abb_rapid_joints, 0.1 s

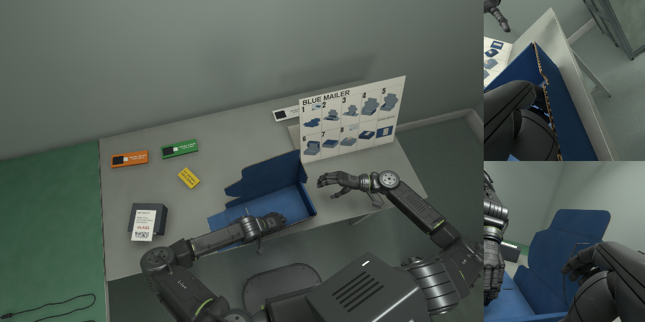R joints -3 54 -17 101 134 -51 -71, 406 -191 941, -1 72 -69, 54 59 61, 65, tips 13 0 104, 18 78 105, 4 78 105, -10 78 102, -23 78 91. L joints 54 41 -99 114 48 -36 3, 342 20 828, 0 -2 -100, -19 98 -2, 70, tips 12 2 105, 18 -80 106, 4 -80 105, -11 -81 103, -23 -82 89. Torso joints 797. Base. Camera 165 154 1947, 40 -7 -92, -25 -97 -3
T_ROB_R: MoveAbsJ [-2.8,53.8,-17.4,101.2,134.0,-50.7,-70.5], vmax, fine, tool0;
T_ROB_R: g_MoveTo 65.0;
T_ROB_R: Set_thumb [12.7,0.4,104.3];
T_ROB_R: Set_index [18.0,78.1,105.4];
T_ROB_R: Set_middle [3.6,77.9,105.3];
T_ROB_R: Set_ring [-10.4,78.3,102.3];
T_ROB_R: Set_little [-22.7,78.0,90.6];
T_ROB_L: MoveAbsJ [53.5,40.8,-98.8,113.8,47.8,-35.7,3.2], vmax, fine, tool0;
T_ROB_L: g_MoveTo 69.7;
T_ROB_L: Set_thumb [12.0,1.9,105.0];
T_ROB_L: Set_index [17.5,-80.3,105.6];
T_ROB_L: Set_middle [3.6,-80.4,105.2];
T_ROB_L: Set_ring [-10.6,-80.6,102.5];
T_ROB_L: Set_little [-23.3,-81.8,88.9];
Set_torso [797.0];
Set_base [0.0,0.0,0.0];

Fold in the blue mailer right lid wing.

T_ROB_R: MoveAbsJ [-2.6,53.2,-17.6,106.7,126.3,-51.6,-86.4], vmax, fine, tool0;
T_ROB_R: Set_thumb [12.5,-0.2,104.3];
T_ROB_R: Set_middle [3.7,77.5,104.8];
T_ROB_R: Set_ring [-10.4,78.3,102.2];
T_ROB_R: Set_little [-23.0,79.4,89.9];
T_ROB_L: MoveAbsJ [48.6,40.7,-95.8,116.9,38.9,-39.5,11.7], vmax, fine, tool0;
T_ROB_L: g_MoveTo 69.9;
T_ROB_L: Set_thumb [12.2,2.2,105.0];
T_ROB_L: Set_index [17.6,-80.2,105.7];
T_ROB_L: Set_middle [3.6,-80.4,105.1];
T_ROB_L: Set_ring [-10.5,-80.7,102.5];
T_ROB_L: Set_little [-23.2,-82.0,89.5];
Set_base [0.0,0.1,0.0];
